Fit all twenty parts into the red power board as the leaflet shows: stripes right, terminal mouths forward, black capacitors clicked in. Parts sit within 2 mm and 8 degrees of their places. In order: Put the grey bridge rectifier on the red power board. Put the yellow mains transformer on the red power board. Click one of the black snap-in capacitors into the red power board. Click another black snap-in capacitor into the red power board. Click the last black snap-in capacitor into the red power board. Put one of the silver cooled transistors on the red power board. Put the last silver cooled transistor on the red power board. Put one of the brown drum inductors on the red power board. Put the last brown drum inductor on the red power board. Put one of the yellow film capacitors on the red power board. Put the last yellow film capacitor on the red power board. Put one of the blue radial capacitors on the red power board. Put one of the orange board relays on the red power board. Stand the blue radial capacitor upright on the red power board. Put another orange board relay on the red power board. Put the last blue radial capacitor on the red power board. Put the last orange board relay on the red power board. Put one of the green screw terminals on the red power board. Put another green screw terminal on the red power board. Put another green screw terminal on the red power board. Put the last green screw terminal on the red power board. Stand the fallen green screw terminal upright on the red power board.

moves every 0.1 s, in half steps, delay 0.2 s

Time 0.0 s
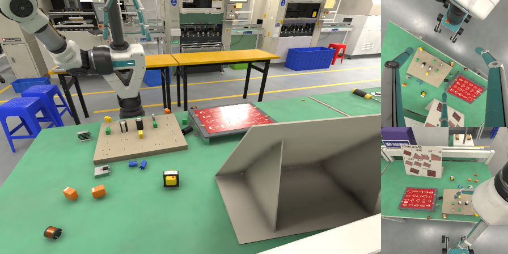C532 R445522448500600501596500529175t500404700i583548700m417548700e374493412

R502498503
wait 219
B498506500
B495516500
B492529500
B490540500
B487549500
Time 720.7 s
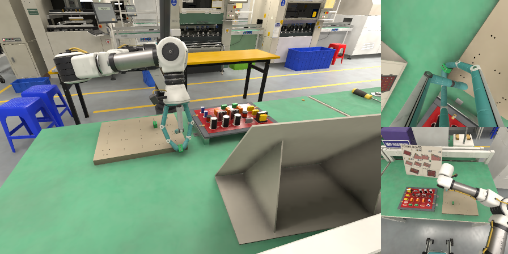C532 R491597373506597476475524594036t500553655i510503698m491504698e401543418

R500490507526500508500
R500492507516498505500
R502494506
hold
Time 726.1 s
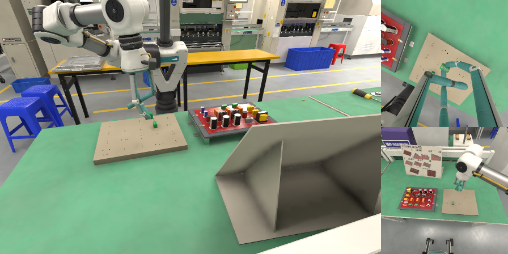C532 R465574386510600501403510476037t500553655i511502699m490503699e381512435

hold
hold
hold
R504496502
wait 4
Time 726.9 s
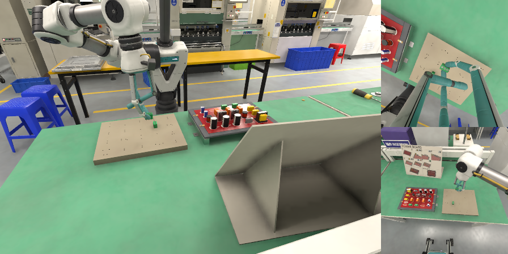C532 R465574386510600501403510477037t500553655i511502699m490503699e382512435

B499502500
B498508500
B496517500
B493526500
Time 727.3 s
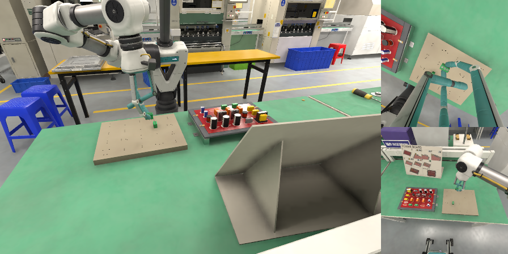C532 R465574386510599502403510477037t500553655i511502699m490503699e382512435

B491535500
R508494507 B489542500
B487549500
B485554500
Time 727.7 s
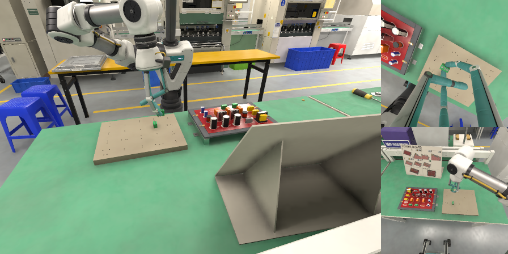C532 R476573393510599501403510477037t500553655i511502699m490503699e392512440

B484559500
B483563500
B483566500
B482568500
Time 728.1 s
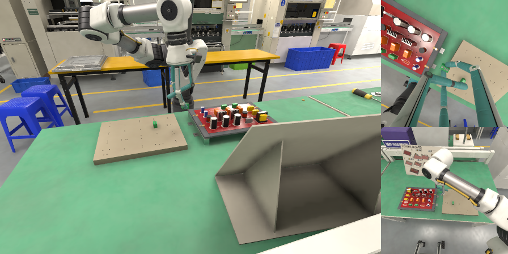C532 R498573407510600501403510477037t500553655i511502699m490503699e412512453

B482568500
B482567500
B483565500
B483562500
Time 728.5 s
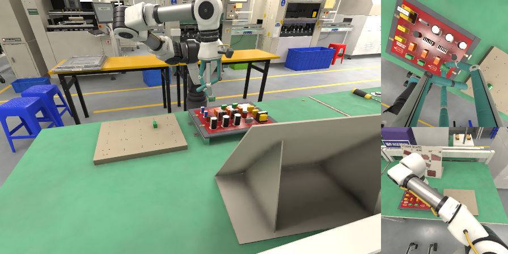C532 R523573423510600501403510477037t500553655i511502699m490503699e437512469

B484557500
B486552500
B488546500
B490539500
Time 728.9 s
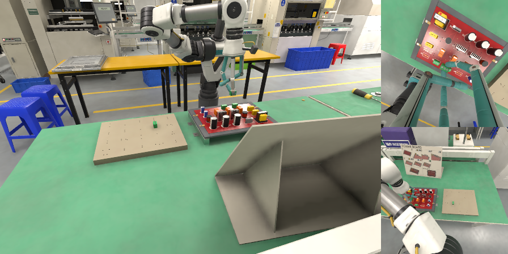C532 R546573437510600501403510477037t500553655i511502699m490503699e459512484

B492531501
B494523500
B496514500
hold
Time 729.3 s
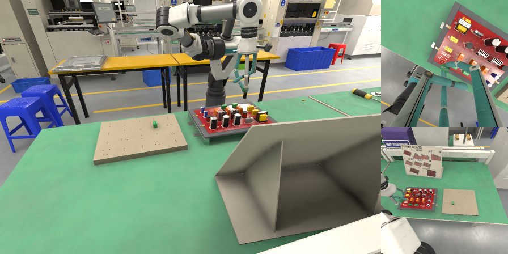C532 R560573446510600501403510477037t500553655i511502699m490503699e474512494

hold
hold
hold
hold
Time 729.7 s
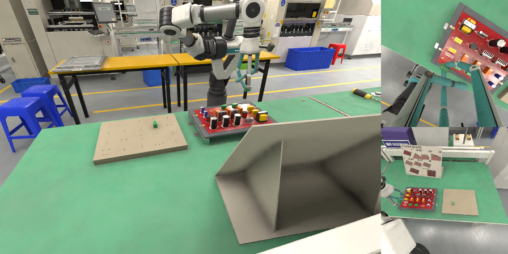C532 R561574447510600501403510477037t500553655i511502699m490503699e477512496

hold
hold
hold
hold
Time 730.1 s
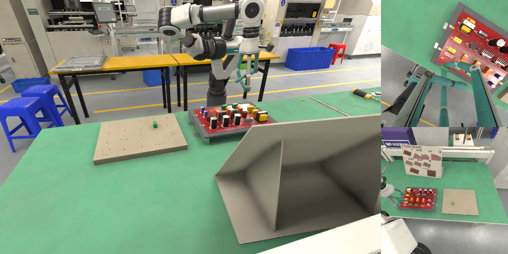C532 R561574447510600501403510477037t500553655i511502699m490503699e478512496

R502500503
R502510503
R501522504
R500538503
R500550503
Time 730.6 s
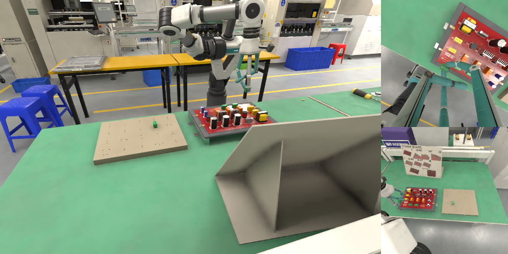C532 R562574447510600501403510477037t500553655i511502699m490503699e478512495

R500556503
R501554504
R500544503
R500532503
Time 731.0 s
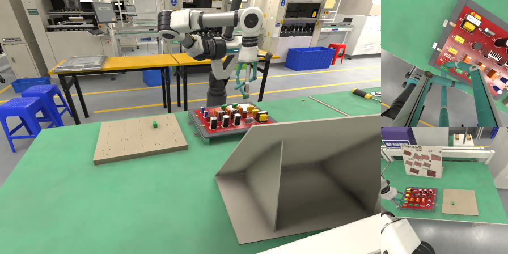C532 R561583447510600502403510477037t500553655i511502699m490503699e476515494

hold
R501508502
hold
hold
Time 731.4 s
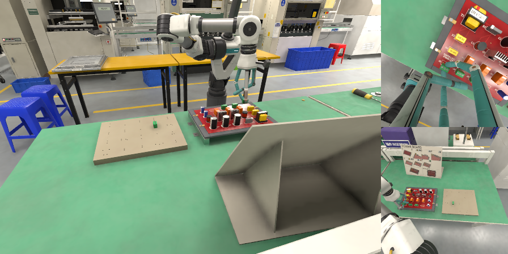C532 R561588447510600502403510477037t500553655i511502699m490503699e475518493

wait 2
R501502502499502496500
R500506503499502491500
R500508503e482510506
R500506503501502494500
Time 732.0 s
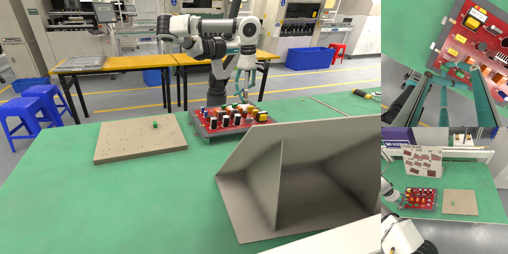C532 R561589447511599501403511477037t500553655i511502699m490503699e475519493

R501504502
R504504502
R501506502
R501506502
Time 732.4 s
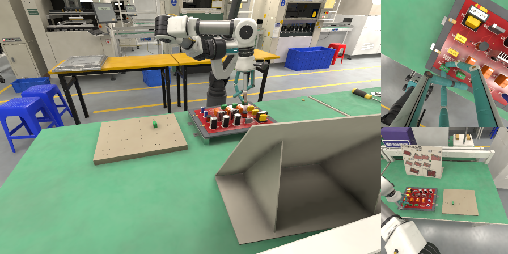C532 R561590447514599501403514478037t500553655i511502699m490503699e473520494

R501506502
R501508502
R501498502
hold
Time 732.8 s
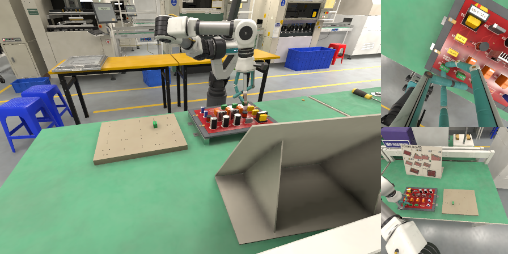C532 R561591447514599501403514478037t500553655i512502699m490503698e473520494

hold
hold
hold
hold
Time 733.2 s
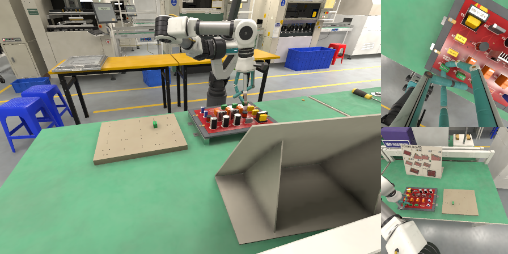C532 R561590447514599502403514478037t500553655i512502699m490503698e473520494

R502498503
R502498506494500499500
R503498508493500498500
R503498508492500499500
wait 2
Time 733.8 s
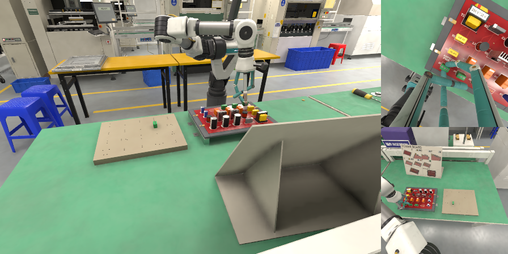C532 R562591447514599500403514478037t500553655i512502699m490503698e472520494

R502498503
R501500502
R500502503
R500502503
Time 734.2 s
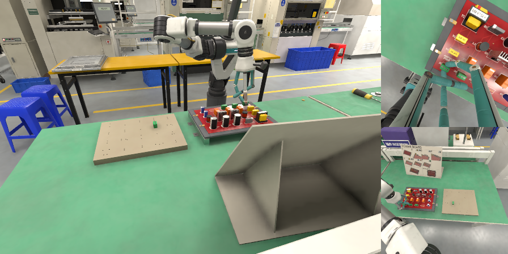C532 R562591447515599498404514478037t500553655i512502699m490503698e471520495

R500504503
hold
R501504502
hold
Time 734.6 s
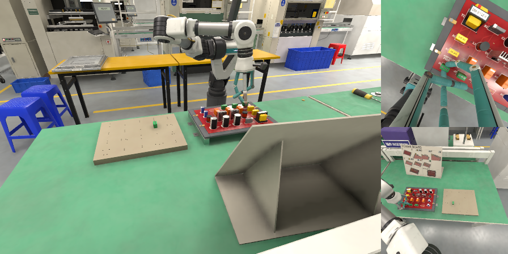C532 R562591447515599498404514478037t500553655i512502699m491503698e471520495

R502502503
hold
hold
Ri508505500m492505500
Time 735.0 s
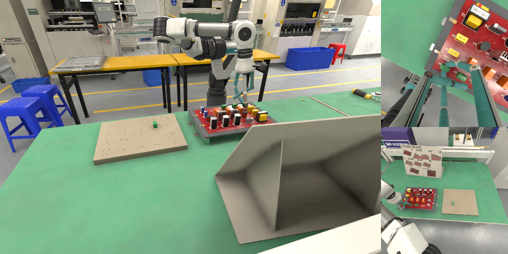C532 R562592447515599497404514478037t500553655i512502699m491503698e471521495

Rm494504499
Ri507504499m494503498
R501498502i504503500m493504500
Ri500502501m497503502
Ri498503501
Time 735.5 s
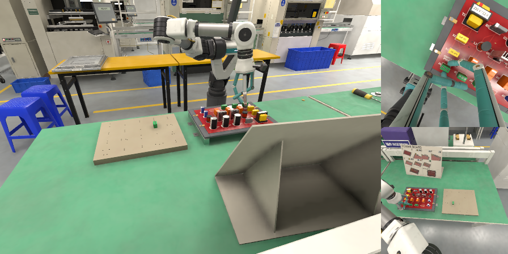C532 R562592447515599498404514478047t500553655i519506699m485506697e471521495

hold
Rm502500501
Ri499500500m503501501
hold
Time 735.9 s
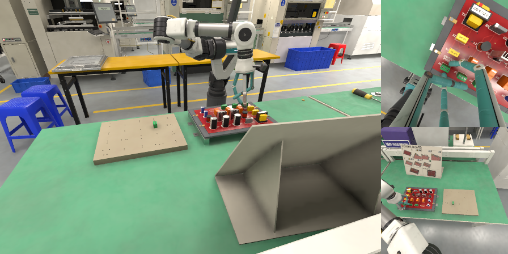C532 R562592447515599498404514478050t500553655i518510700m482509699e471521495

Rm503502501
hold
Rm500502500
Rm498502499
R501490502t500438543i496498500m502498499
R501472504t500435542i501501500m497500500
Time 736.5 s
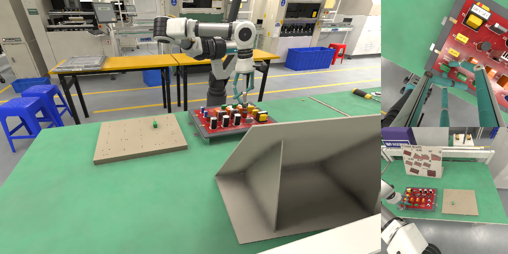C532 R562592447515599498403514478048t500553655i517509700m485510700e471521495

R491450501497496500500t500442530i507504500m492503500
R478438497497486500500t500453512i513508500m487507501
R454446484496470501500t500459506i515509500m485509500
R426458473492452503500t500475502i513508500m487508500e464510519
